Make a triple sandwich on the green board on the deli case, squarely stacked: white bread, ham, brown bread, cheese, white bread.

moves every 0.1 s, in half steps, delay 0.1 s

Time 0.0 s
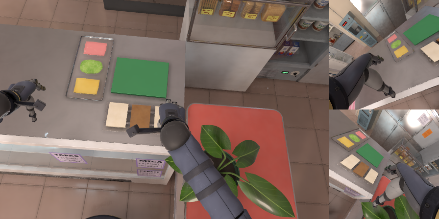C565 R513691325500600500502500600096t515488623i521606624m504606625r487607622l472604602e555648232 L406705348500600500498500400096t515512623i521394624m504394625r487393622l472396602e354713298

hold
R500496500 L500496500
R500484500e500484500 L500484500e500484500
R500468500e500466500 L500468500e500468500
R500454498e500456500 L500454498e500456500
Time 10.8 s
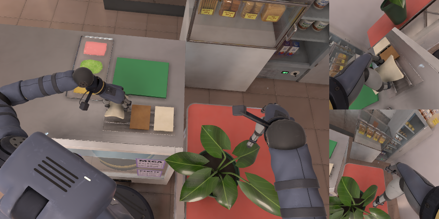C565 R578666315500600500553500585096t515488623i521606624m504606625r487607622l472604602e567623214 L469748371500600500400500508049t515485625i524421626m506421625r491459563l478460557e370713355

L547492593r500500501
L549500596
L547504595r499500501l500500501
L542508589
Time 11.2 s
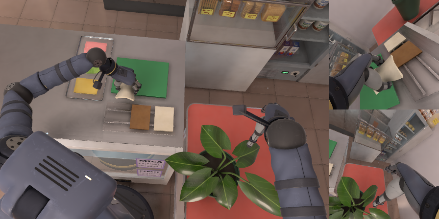C565 R578666315500600500553500585096t515488623i521606624m504606625r487607622l472604602e567623214 L480747392500600499400500509049t515485625i524421626m506422625r490459564l479461558e387715362

L539512584
L534516574r500500501
L531518564
L525518551
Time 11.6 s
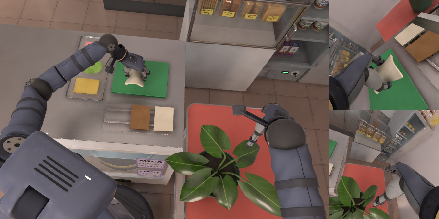C565 R578666315500600500553500585096t515488623i521606624m504606625r487607622l472604602e567623214 L488751408500600499400500509049t515485625i524421626m506422625r490460565l479461559e403714366

L517514538
L512510527
L508506517
L503504510
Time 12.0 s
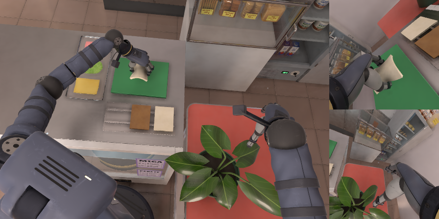C565 R578666315500600500553500585096t515488623i521606624m504606625r487607622l472604602e567623214 L491753415500600499400500508049t515485625i524421626m506422625r490460565l479461559e410713367

hold
hold
L500500500
hold
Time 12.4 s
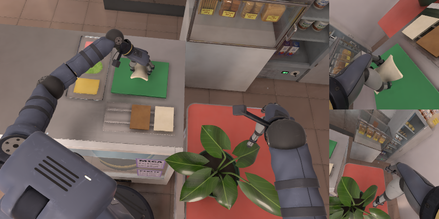C565 R578666315500600500553500585096t515488623i521606624m504606625r487607622l472604602e567623214 L491753415500600500400500508049t515485625i524421626m506422625r490460565l479461559e410713367

L498508500
L496520501
L496530501500500498500
L496534501
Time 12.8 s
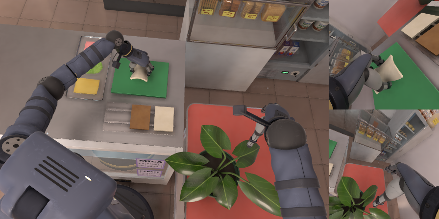C565 R578666315500600500553500585096t515488623i521606624m504606625r487607622l472604602e567623214 L490757416500600500400500508049t515485625i524421626m506422625r490460565l479461559e410715366

L498528500
L500518500
L502508500
hold
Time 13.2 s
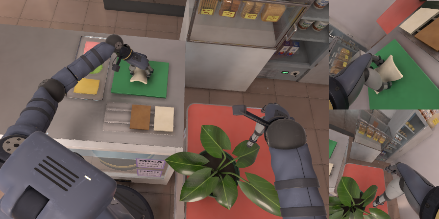C565 R578666315500600500553500585096t515488623i521606624m504606625r487607622l472604602e567623214 L490762416501600500400501509049t515485625i524421626m506422625r490460565l479461559e411716365

L500500500
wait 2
Lt500503500i500497500m501497500
Lt500513501i500488501m501487501r500500501l500500501
Lt500520500i500481500m500480500
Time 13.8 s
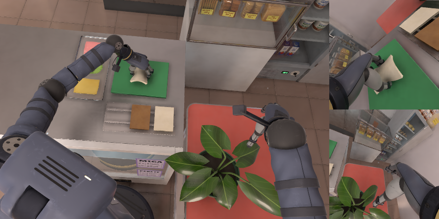C565 R578666315500600500553500585096t515488623i521606624m504606625r487607622l472604602e567623214 L490762416501600500400501509052t515486625i524419626m506420626r490460565l479461559e411716365

Lt500518500i500485500m500482500
Lt500511499i500490499m500489499
hold
hold
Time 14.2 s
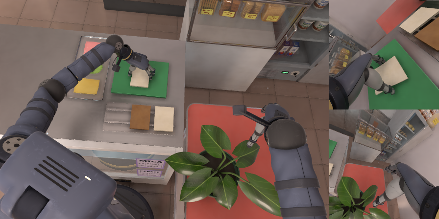C565 R578666315500600500553500585096t515488623i521606624m504606625r487607622l472604602e567623214 L490762416501600500400501509091t515506625i524401626m506400626r490460566l478461560e411716365

hold
hold
L500490500t500499500
L500476500r500500499l501500499
L498458500500494500500r500500499l501500500
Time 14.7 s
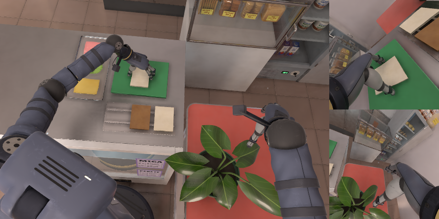C565 R578666315500600500553500585096t515488623i521606624m504606625r487607622l472604602e567623214 L490760416501600500400501508092t515506625i524400626m507399625r490460566l478461560e411715366

L496448503500488500500i500501500m500501500l500500499
L487448510500478500500t500499500e471480508
L476454515500470500500r500500501l500500501
L463470523500466500500t500499500r500500501l501500500
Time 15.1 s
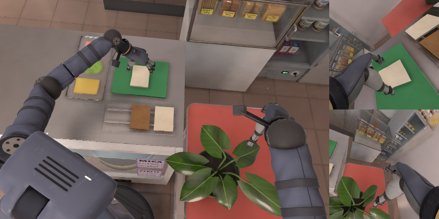C565 R579666315500600500553500585096t515488623i521606624m504606625r487607622l472604602e567623214 L488750417500600500400500496090t515505625i524401626m507400625r490460565l478461559e404712367

L457486528500464500500m500501500l501500501
L452496531500464500500
L450500533500464500500
L450502533500464500500
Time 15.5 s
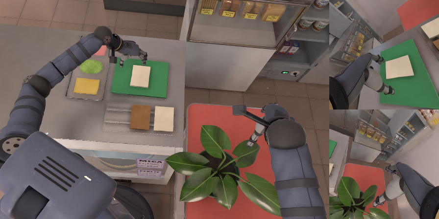C565 R578666315500600500553500585096t515488623i521606624m504606625r487607622l472604602e567623214 L479747423501600500405501468089t515505625i524401626m507401625r490460566l479461560e396711366

L452500533500464500500
L452498533500464500500
L452498533500464500500
L450500533500464500500
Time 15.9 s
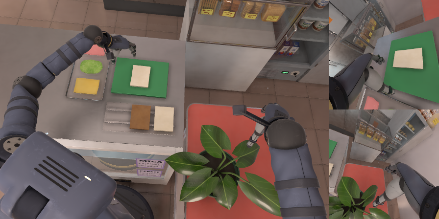C565 R578666315500600500553500585096t515488623i521606624m504606625r487607622l472604602e567623214 L468746431501600500418501443089t515505625i524401626m507401625r490460566l479461560e389711365

L448500535500464500500
L450502535500464500500
L452504533502464500500
L452504531502464500500
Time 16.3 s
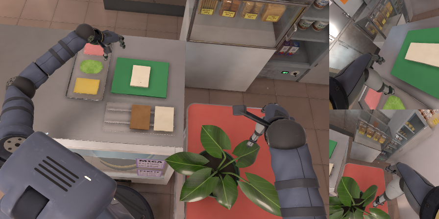C565 R578666315500600500553500585096t515488623i521606624m504606625r487607622l472604602e567623214 L456747439501600500437501423089t515505625i524401626m507401625r490460566l479461560e385710363

L452502531500464500500
L452504533500464500500
L454508534500466500500
L456508532500466502500e498492502
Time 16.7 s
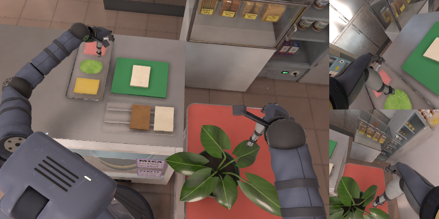C565 R578666315500600500553500585096t515488623i521606624m504606625r487607622l472604602e567623214 L446748446501600501461501408089t515505625i524401626m507401625r490460566l479461560e383710363

L462506529500468502500
L465506525500472500500
L469508522500476500500
L470508520500482500500
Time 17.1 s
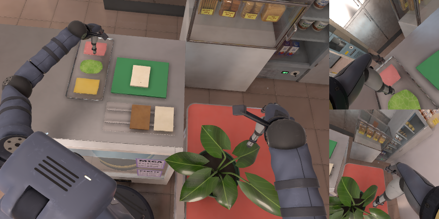C565 R578666315500600500553500585096t515488623i521606624m504606625r487607622l472604602e567623214 L437750452501600501483501401089t515505625i524401626m507401625r490460566l479461560e384709364

L474506518500486500500
L480504513
L485502508502496502500
hold
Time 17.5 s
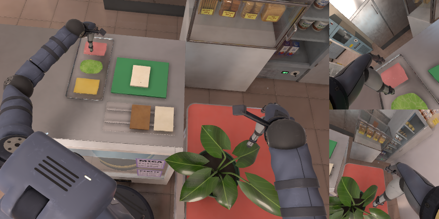C565 R578666315500600500553500585096t515488623i521606624m504606625r487607622l472604602e567623214 L432751456501600501491501400089t515505625i524401626m506401625r490460566l479461560e385709364

L498500500
hold
hold
L502512500
L504526499
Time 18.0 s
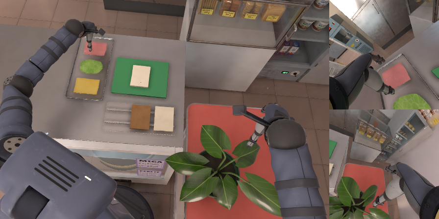C565 R578666315500600500553500585096t515488623i521606624m504606625r487607622l472604602e567623214 L432751456500600502492502400089t515505625i524401626m507401625r490460566l479461560e385709364

L504540499498502500500
L504550499
L504548499
L500536500
